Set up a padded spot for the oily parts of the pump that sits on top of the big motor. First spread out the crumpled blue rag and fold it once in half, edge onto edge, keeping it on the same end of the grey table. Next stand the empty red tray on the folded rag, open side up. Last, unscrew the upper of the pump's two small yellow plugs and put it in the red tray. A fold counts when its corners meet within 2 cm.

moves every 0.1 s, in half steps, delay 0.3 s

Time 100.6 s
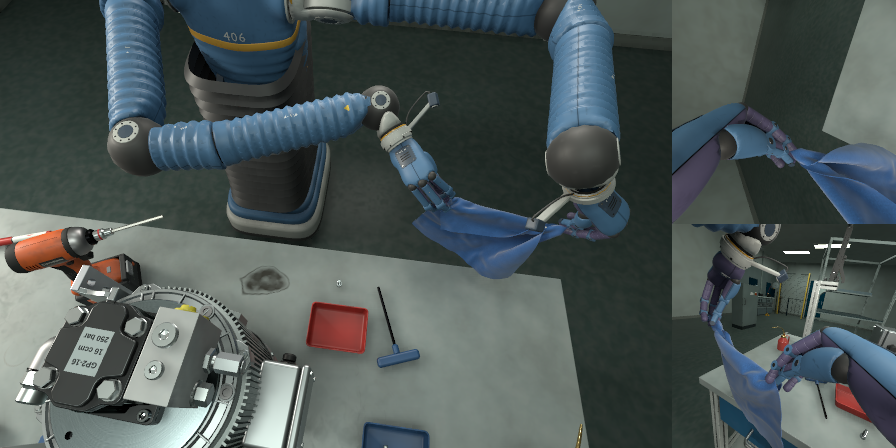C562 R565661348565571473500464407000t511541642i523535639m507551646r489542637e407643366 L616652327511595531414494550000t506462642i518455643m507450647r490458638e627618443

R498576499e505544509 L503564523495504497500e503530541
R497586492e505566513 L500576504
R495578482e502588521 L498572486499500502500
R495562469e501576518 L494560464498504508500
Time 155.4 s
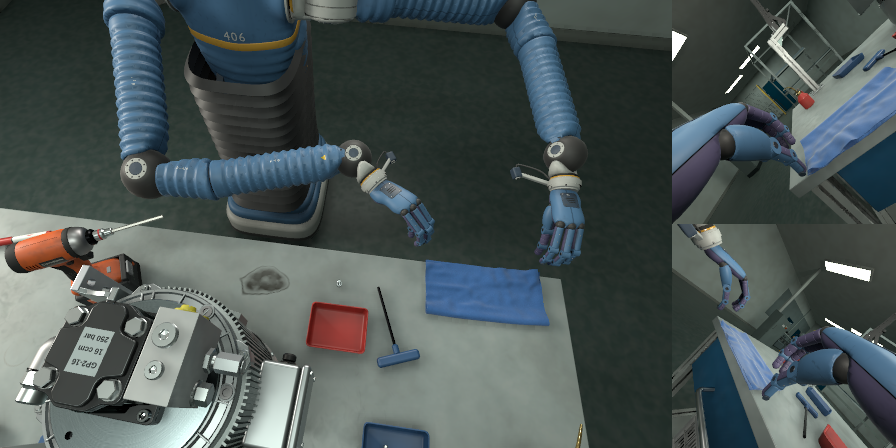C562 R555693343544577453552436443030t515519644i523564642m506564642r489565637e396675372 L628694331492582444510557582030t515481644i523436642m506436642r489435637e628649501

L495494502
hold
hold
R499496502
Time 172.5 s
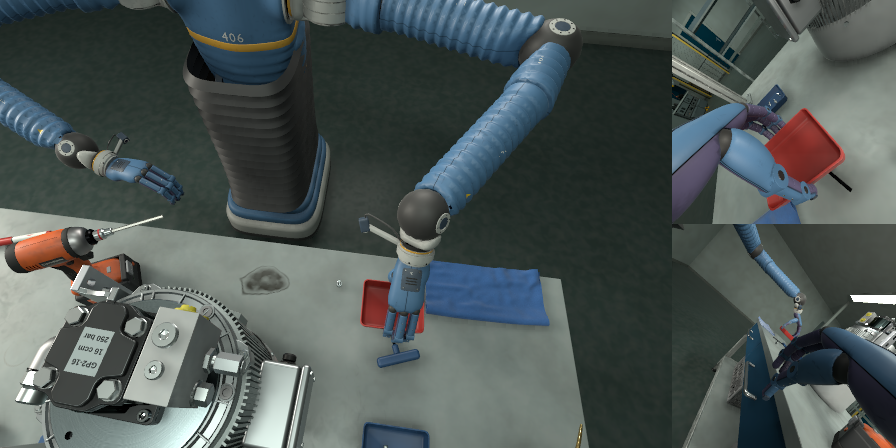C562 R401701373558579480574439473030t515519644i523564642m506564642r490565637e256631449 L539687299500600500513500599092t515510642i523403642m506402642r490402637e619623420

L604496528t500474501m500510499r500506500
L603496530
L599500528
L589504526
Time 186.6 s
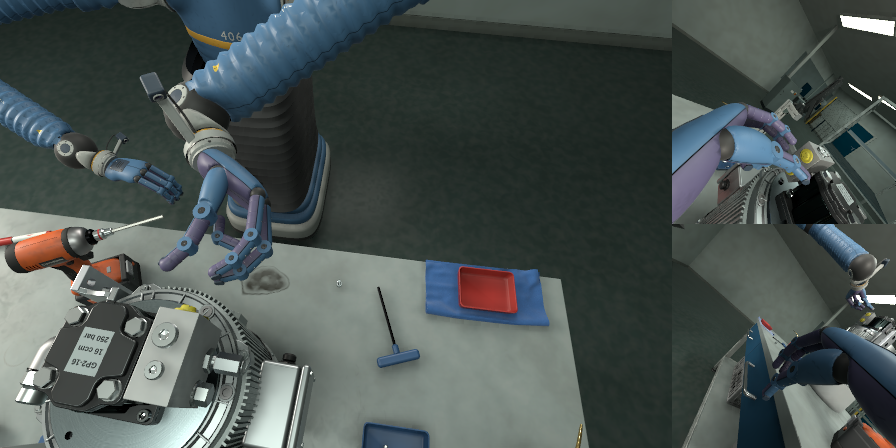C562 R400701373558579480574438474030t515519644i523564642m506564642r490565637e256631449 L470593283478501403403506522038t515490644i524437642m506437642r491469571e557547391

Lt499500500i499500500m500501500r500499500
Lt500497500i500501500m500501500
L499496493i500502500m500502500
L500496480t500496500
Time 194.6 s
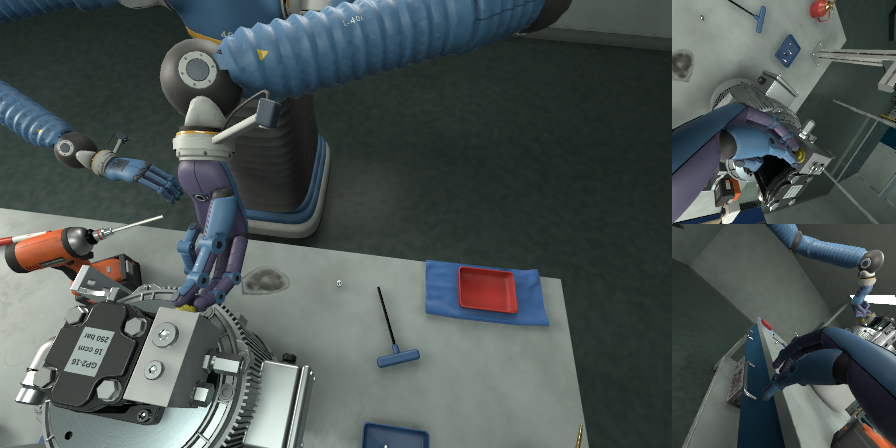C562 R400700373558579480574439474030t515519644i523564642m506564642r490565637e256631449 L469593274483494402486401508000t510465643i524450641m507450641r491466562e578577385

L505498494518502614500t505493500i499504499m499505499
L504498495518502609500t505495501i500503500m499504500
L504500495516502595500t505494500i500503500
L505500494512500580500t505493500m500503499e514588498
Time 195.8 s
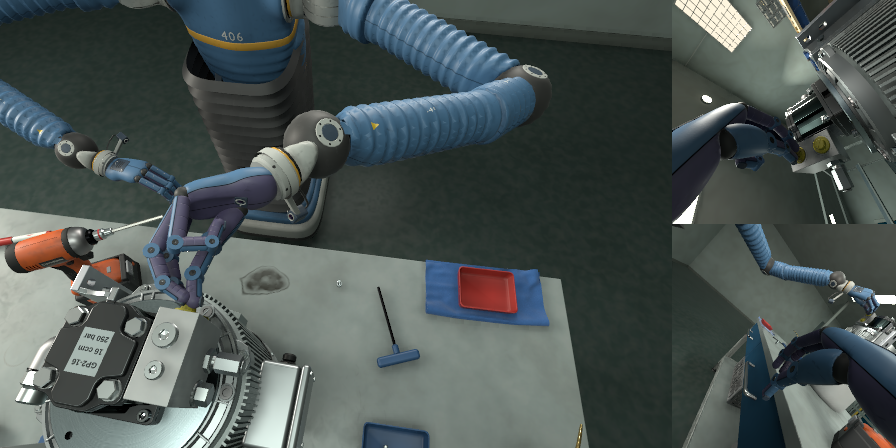C562 R400701373558579480574439474030t515519644i523564642m506564642r490565637e256631449 L470592275490503401595528491000t511461643i523451642m506451642r491467564e596630387

L501502494509498570500t504486498i498506497r500500499e433632478
L501502494514498585500t504485498i498506497m500509495r500499498e414638476
L501502494517498598500t504484498i498506497e403628475
L501502494518498605500t504484498i498507497m499511495e403600475
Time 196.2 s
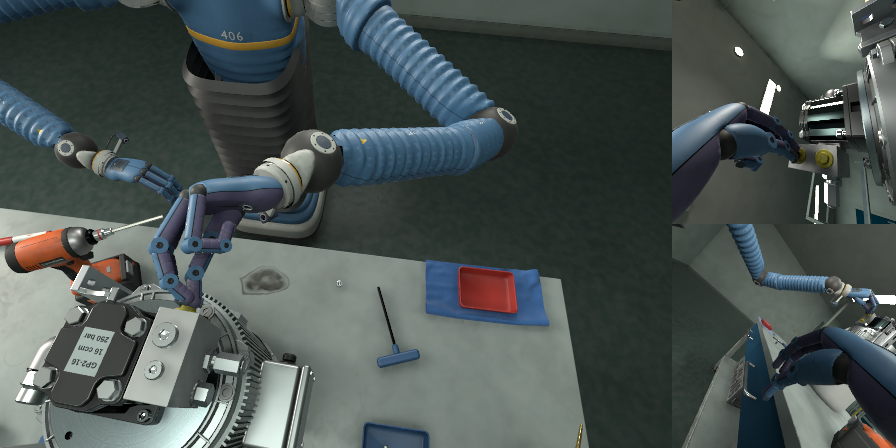C562 R401700373558579480574439474030t515519644i523564642m506564642r490565637e256631449 L470592275488505401574567494000t512460643i523452641m506451642r491466562e589654384

L503502495516498609500t504483498r500500499e383600473
L503502495516496609500t504482497i498508497m499512494e360602469
L501502494517496607500t504481497m500512494r500499499e340600470
L501502494515496591500t504480496i498509496m500513493r500499499
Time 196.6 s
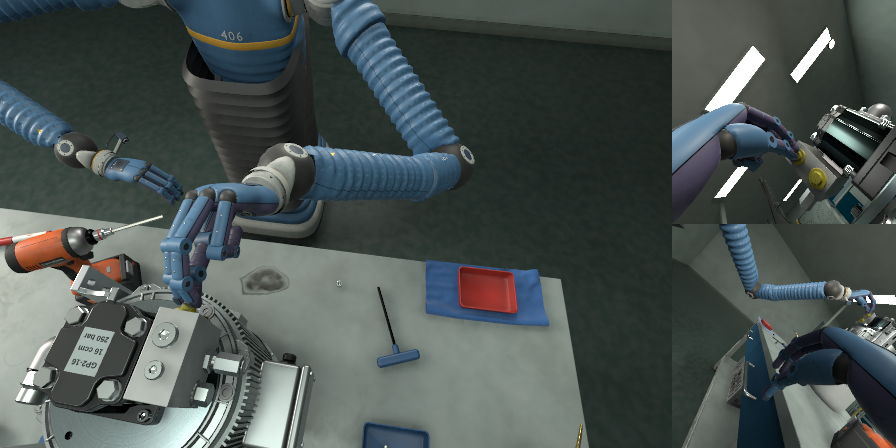C562 R400700373558579480574439474030t515519644i523564642m506564642r489565637e256631449 L470592275484507402516599505000t512458643i523453641m507450642r491466561e573677380

L500502496513498572500t504479496r500499499
L500502496507498543500r500500499e417532493
Lt504479496
L501502494501498503500r500500499
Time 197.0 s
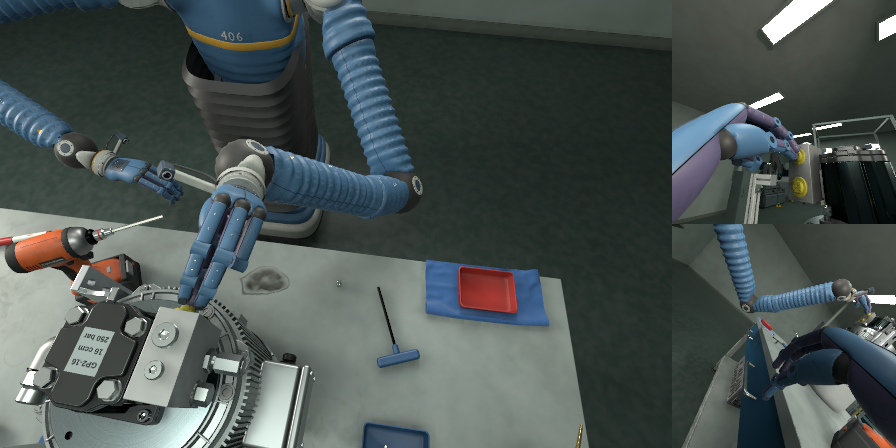C562 R400701373558579480574439474030t515519644i523564642m506564642r490565637e256631449 L470592275479505402446583516000t513458643i523453641m506450642r491465559e544696374

hold
hold
L502500510
L504500526
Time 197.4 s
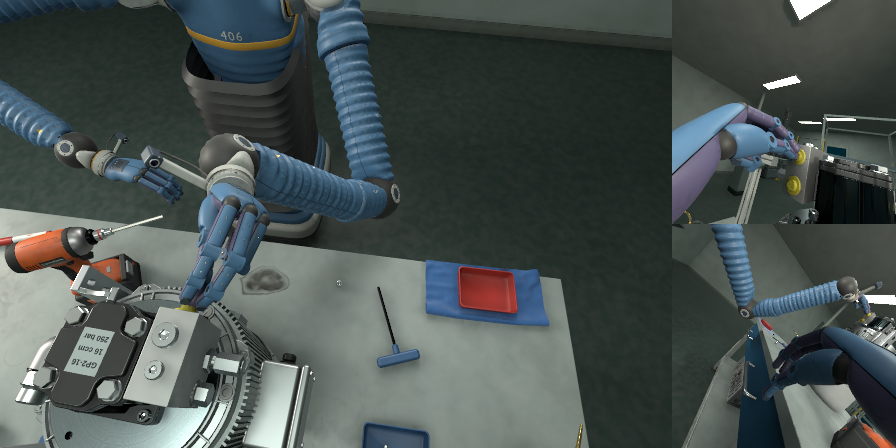C562 R400700373558579480574439474030t515519644i523564642m506564642r490565637e256631449 L470592275479504402431571517000t513457643i523453641m507449642r491465558e534700373

L506498536t504477494i497511495m498517492
L507494536t504477495e511508509
L507496523m500516493
Lt505475495i498510496
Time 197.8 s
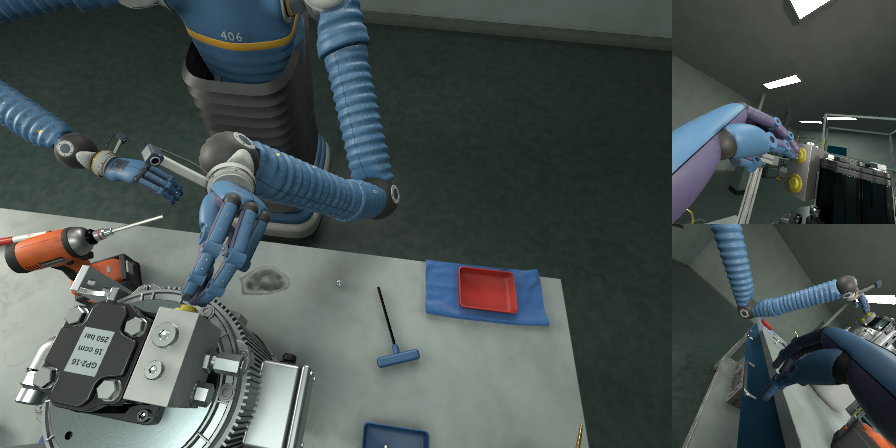C562 R400701373558579480574439473030t515519644i523564642m506564642r489565637e256631449 L470593277480505402431571518000t513457643i523454641m507450642r491465558e534701374

Lm500515493
Lt503479495i497509496m497514493
L503496503t502485497i497506497m498511495
L503496503t503492498i499503499m501506497r499499498
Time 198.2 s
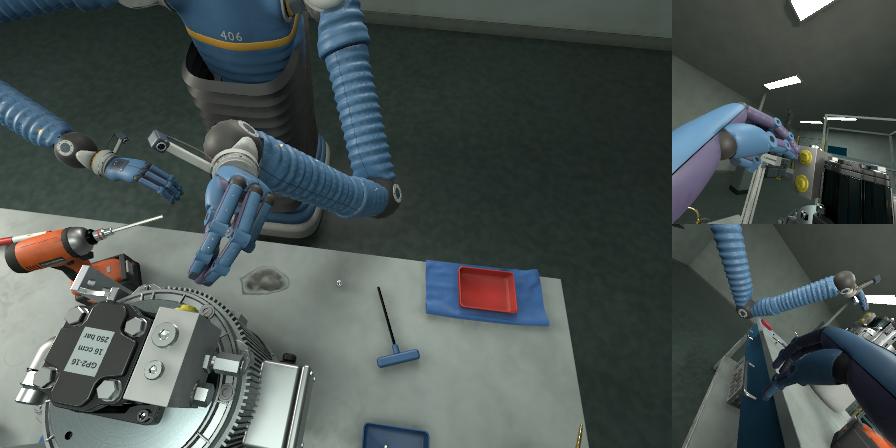C562 R400700373558579480574439474030t515519644i523564642m506564642r490565637e256631449 L471593281480505402431571518000t514458643i523455641m508452643r491465558e536701375

Lt503498499i501500500m501503499
Lt503501500i502499501m500501500r500501502
Lt502502499r501503507
Lr501503509
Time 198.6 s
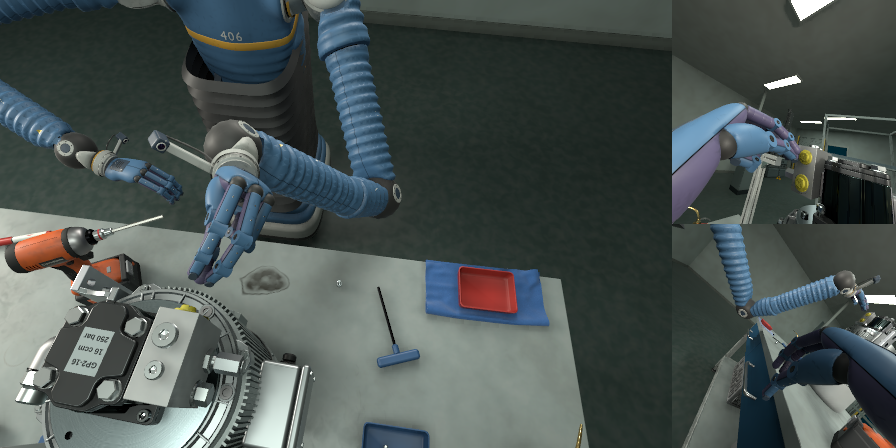C562 R400701373558579480574439474030t515519644i523564642m506564642r490565637e256631449 L471593282480505402431571518000t513460643i523455641m505453642r491464557e536701375

Lt501502499r500502508
Lr500501505
Lt501503499r500501504
hold
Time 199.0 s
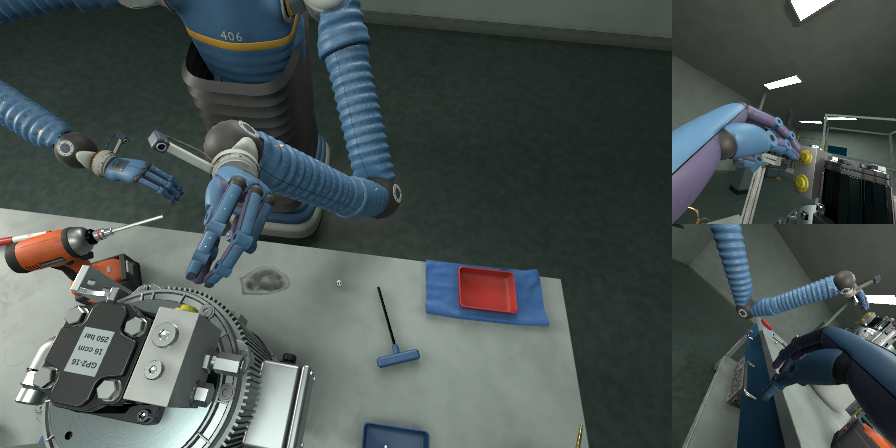C562 R400701373558579480574439474030t515519644i523564642m506564642r490565637e256631449 L471593281480505402431571518000t515460643i525454642m505452643r491467563e536701375

hold
Lr500500501
hold
hold
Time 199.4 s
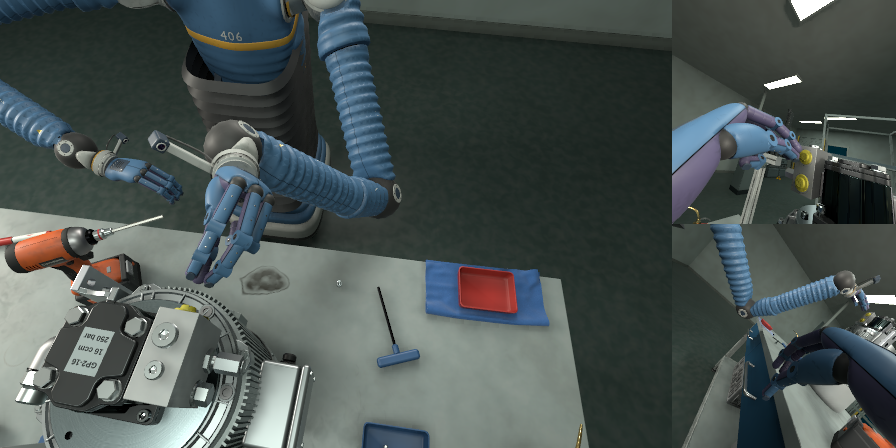C562 R400701373558579480574439474030t515519644i523564642m506564642r490565637e256631449 L471593281480505402431571518000t515460643i525454643m505452643r491468570e536701375

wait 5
Lm501502499
Lt500505499i501498501
Lt501510501i503485504m500505496
Lt499540502i499460506m498514473
Lt497556498i495451502m498516450
Lt500554493i490456496m500505449
Lt501530494i492475495m502498469
Li494487496m502499491
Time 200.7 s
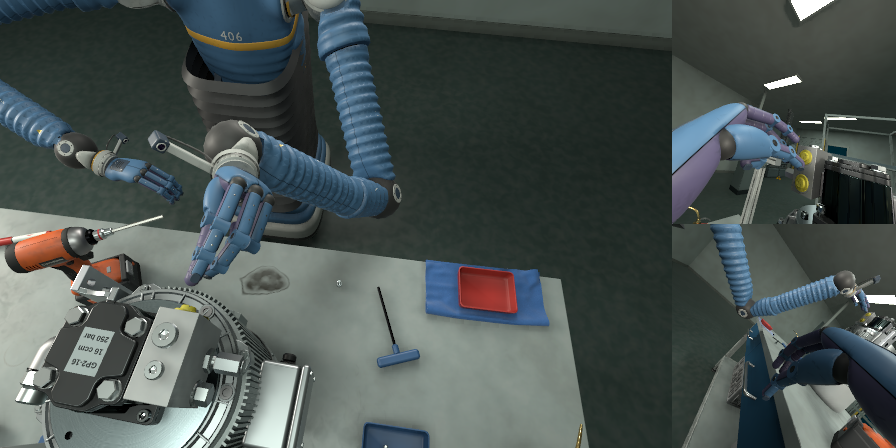C562 R400701373558579480574439474030t515519644i523564642m506564642r490565637e256631449 L471593281480505402431571518025t515485646i527424649m505465624r491468570e536701375

Lt500505498m501499497
Lt500503499
L501496503497500483500t500495502i499503500
L500494504491500447500t500490503i499507500m500500499e594464510
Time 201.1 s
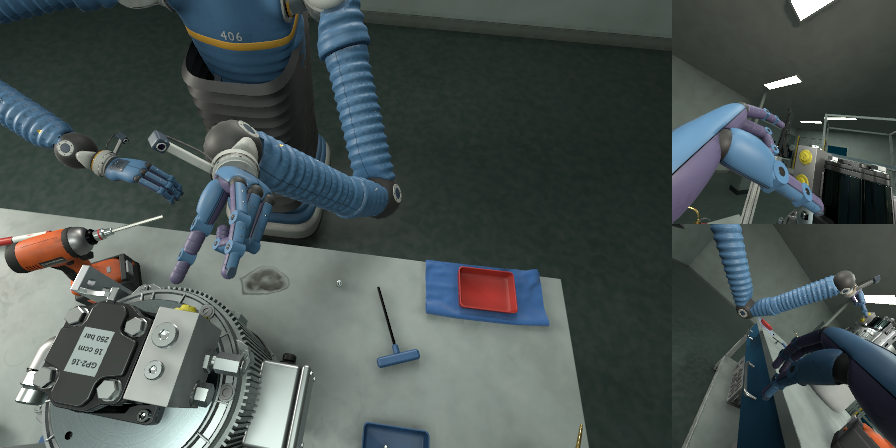C562 R400701373558579480574439474030t515519644i523564642m506564642r489565637e256631449 L471593281480505402431571518082t515525640i517389643m506467583r491468570e536701375

L503492503485500418500t500488502i500510499e634444520
R504496502 L505496504484502407500t500491503i500510500e639434529
L503498503484502400500t500492501i500510500e609450530
L500498504484502396500t500490500i500510500e588458529
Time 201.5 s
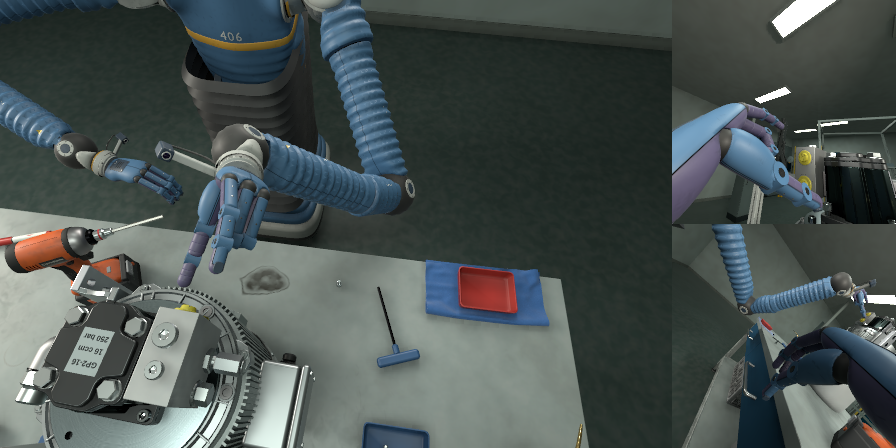C562 R400701373558579480574438474030t515519644i523564642m506564642r489565637e256631449 L470592282482505402451586514074t515519641i515394643m506465581r491468570e544698376

L497500503483504393500t500495498i500510500e587442527
L500496504482504395500t500497499i500510500e599406524
R501496503 L502496505482504399500t500496500i500511500e605374522
L503498503485502407500i500511500e595358519
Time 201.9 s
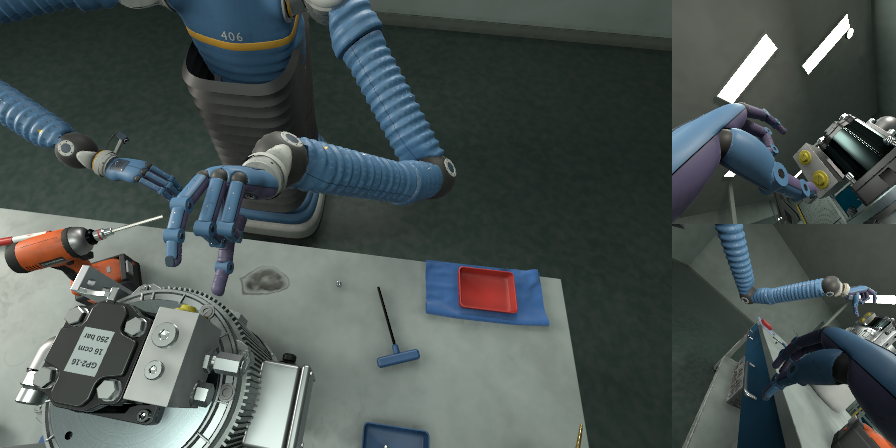C562 R401701373558579480574439473030t515519644i523564642m506564642r490565637e256631449 L470593282486507401522597504055t515507643i515408642m506466580r491468570e568687381

L504496502486502415500t500491500i500511500e580354522
L503496503488502420500t500492501i500510500e560360519
L503496503491502430500t500491501i500510500e542382515
L503498503493502439500t500490501i500511500e526396510
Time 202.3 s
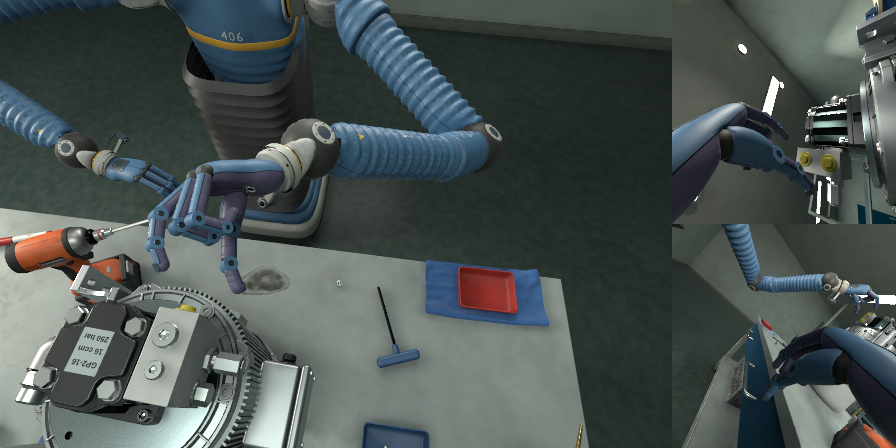C562 R401701373558579480574439474030t515519644i523564642m506564642r490565637e256631449 L470593282489504401575565494047t515504642i515420642m506466580r491468570e587663386

L502498501493502444500t500489501i500506500
L501496503493502444500t499488501i500506500
L502496505493502439500t499488501i500504500
L502496505492500430500t499499500i500502499
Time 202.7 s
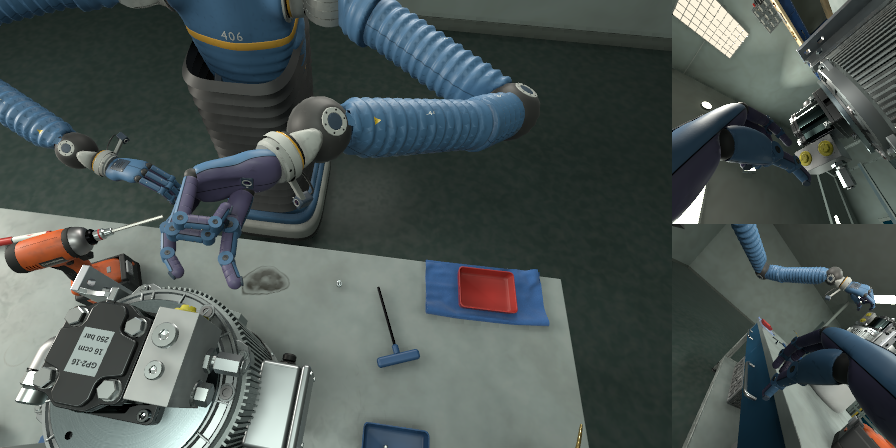C562 R401701373558579480574439474030t515519644i523564642m506564642r489565637e256631449 L471593282491500400599513491027t516493644i515435643m506465580r491468570e597639389

L501496503489500422500t499497500i500506498m500501498r500500498
L499496502487500413500t499499500i500501500m500501500r500500501
L502498501485500398500t499496500
L501496503483500389500t499496500r500500501
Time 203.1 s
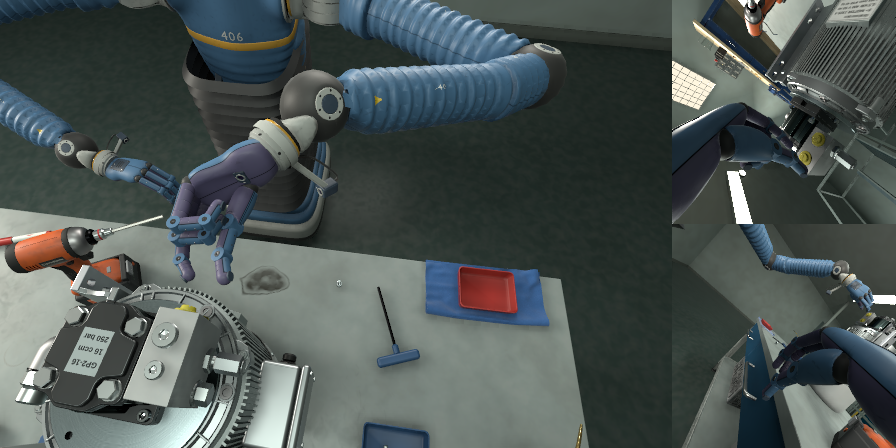C562 R401700374558579480574439474030t515519644i523564642m506564642r490565637e256631449 L471593282490497401594466491018t516485645i515439642m506464580r491468570e599618391

L501494503482498386500
L501494503482498386500t499496500e445420472
L502494501482498386500t499496500
L501492503480496385500t499496500e438424476
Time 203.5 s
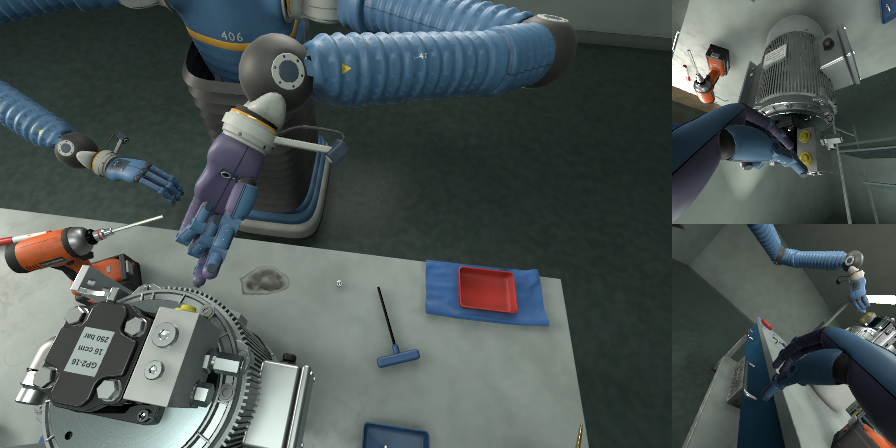C562 R401701373558579480574439474030t515519644i523564642m506564642r490565637e256631449 L471593282485494401545411499016t516483645i516440642m506464580r491468571e593602388

L501494503479496387500t499496500e438422482
L501492503479496387500t499498500i500503499
L501492503479498387500t499501500i499500500
L499494502479498387500t499497500e443436494
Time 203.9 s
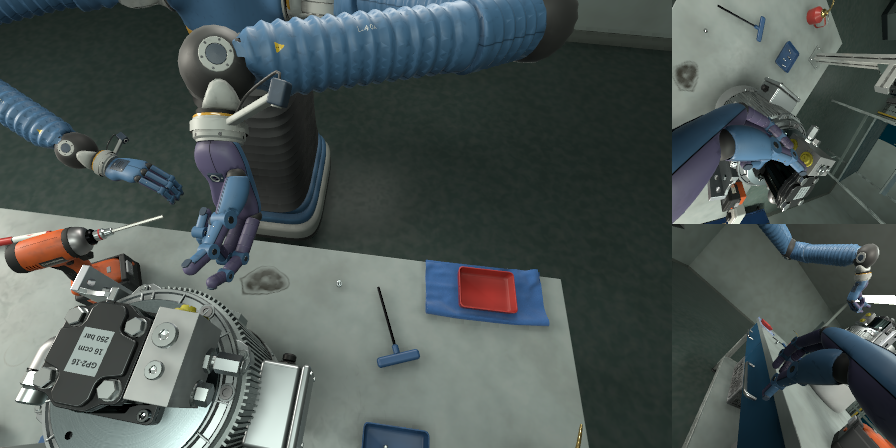C562 R401701373558579480574439474030t515519644i523564642m506564642r490565637e256631449 L471593282480494402464408513013t516480645i516440642m506464580r491468570e583586384

L499494502479498387500t499497500i500502499
L497494503480498394500t499496500i501504499m501501497r500500497e447432506
L497496503482498406500m501501496r500500496
L498496504488498435500m500500496
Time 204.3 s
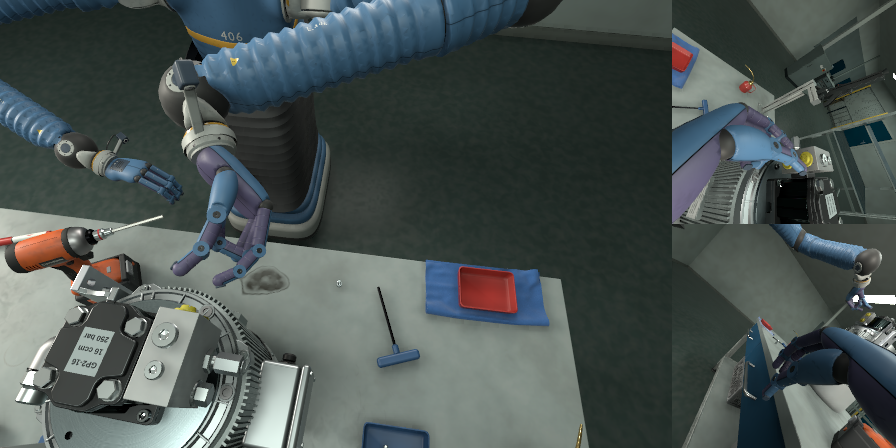C562 R400701373558579480574439474030t515519644i523564642m506564642r490565637e256631449 L471592282477498403408467522013t516480645i515440642m506464580r491468570e572571383

L501496503495500473500t498500500i499497501m500502502r500500503
L503496503498500495500t498499500
Lm500501501
Lm500501501
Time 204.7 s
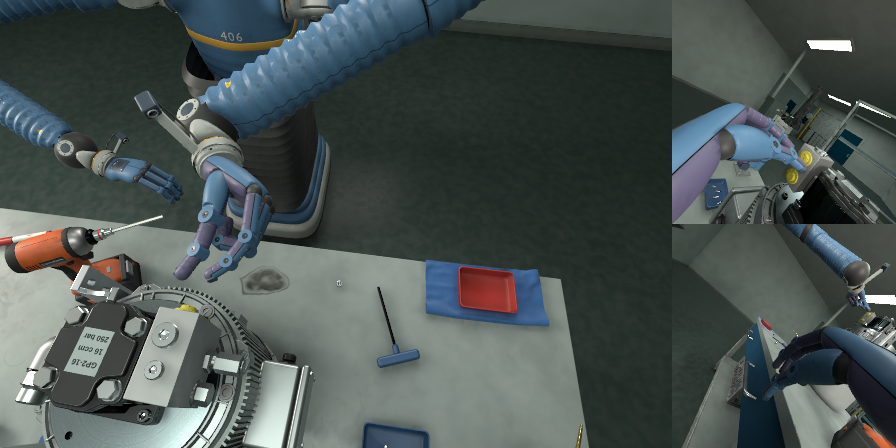C562 R400701373558579480574438474030t515519644i523564642m506564642r490565637e256631449 L471592282478502402406525522009t516478645i516444641m506464578r491468567e564558386

L502498501
hold
L502498501
L502498501
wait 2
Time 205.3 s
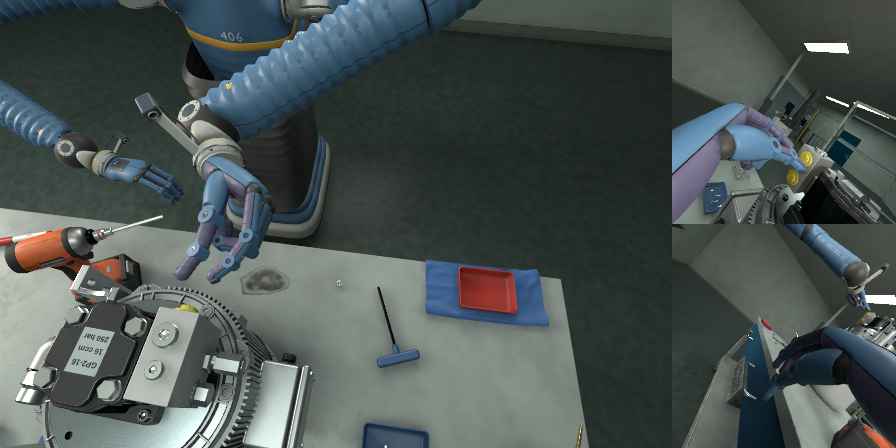C562 R400701373558579480574439474030t515519644i523564642m506564642r489565637e256631449 L471592282478502402406526522011t516479645i515441642m506465579r491468571e563558386

L500496491
L498496479
L497496472
L497496477499502502500t499498499m500501502
L499496488
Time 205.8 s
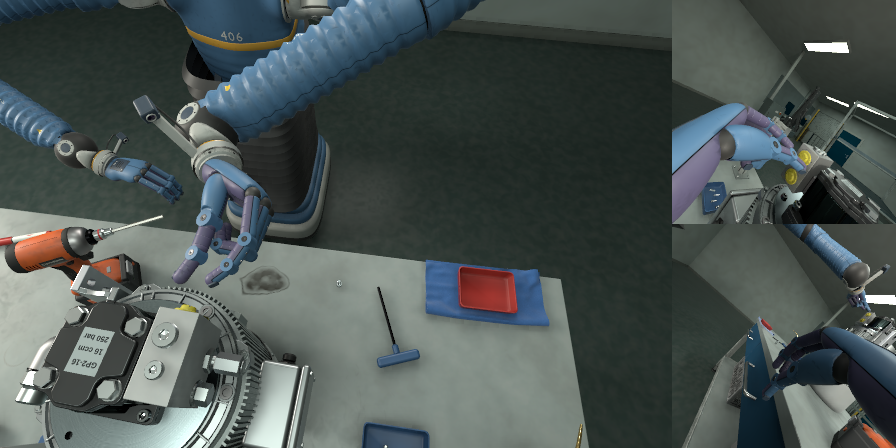C562 R400700374558579480574439474030t515519644i523564642m506564642r489565637e256631449 L470592280478502402406526522011t516479645i515441642m506465579r491468571e563558386

L503496497500500500500
hold
L501498503t499500499
hold
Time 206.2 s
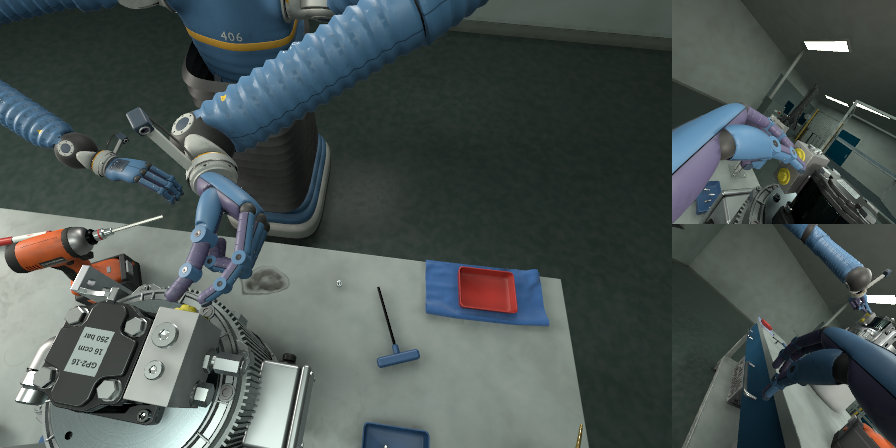C562 R400701373558579480574439474030t515519644i523564642m506564642r490565637e256631449 L470592276477501403406525522010t516477644i515440642m506465580r491468571e561559384

hold
hold
L503496499
L503496497
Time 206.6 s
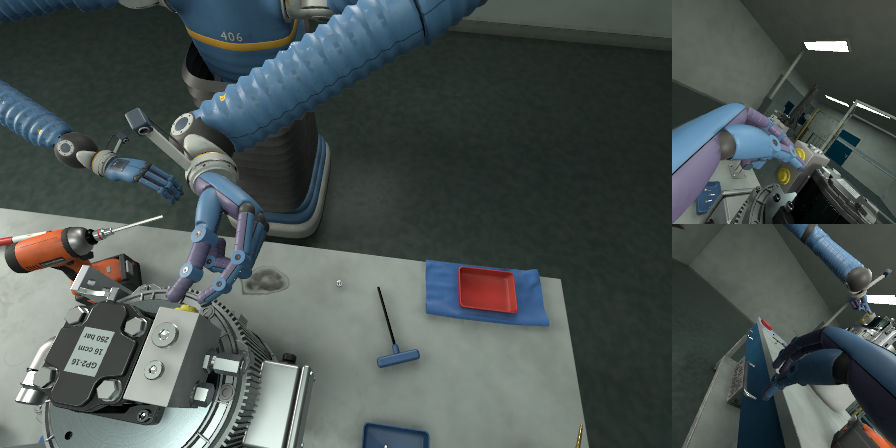C562 R400701373558579480574439474030t515519644i523564642m506564642r490565637e256631449 L469592276478502403406526522008t517475644i515440642m506465581r491468571e561559384

L502498496
hold
L503496499
L503496499
L503496499
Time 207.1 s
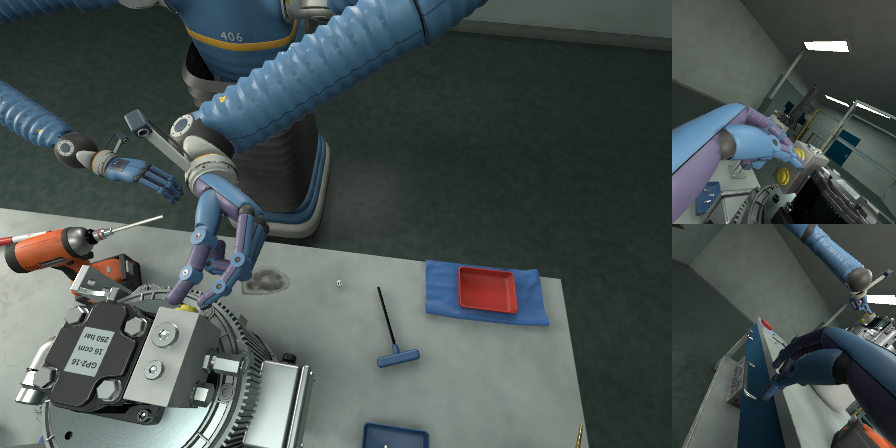C562 R400701373558579480574439474030t515519644i523564642m506564642r489565637e256631449 L469592275478502403406526522007t517475644i515440642m506465581r491468571e561559383

L501498498
L502496496
hold
L503496499
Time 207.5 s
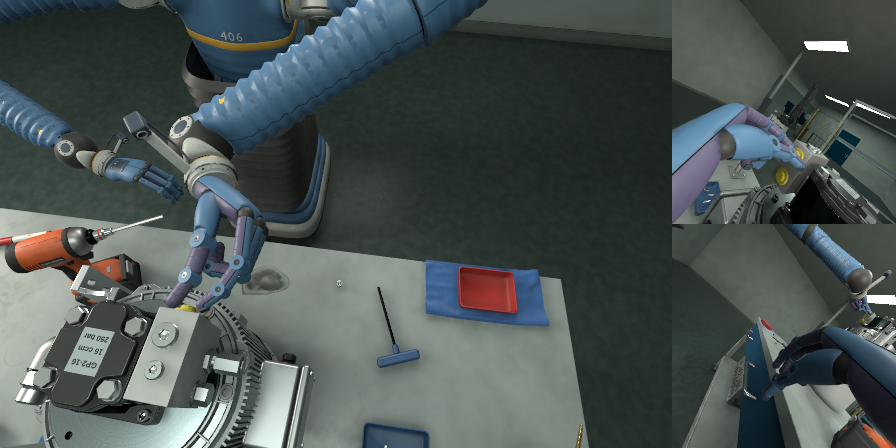C562 R400701373558579480574439474030t515519644i523564642m506564642r490565637e256631449 L469592274478502403406526522007t517475644i515440642m506465581r491468571e560559383

L503498499
L503498499m500500501
L504498502
Lt499503498i500499500
Lm500501501
hold
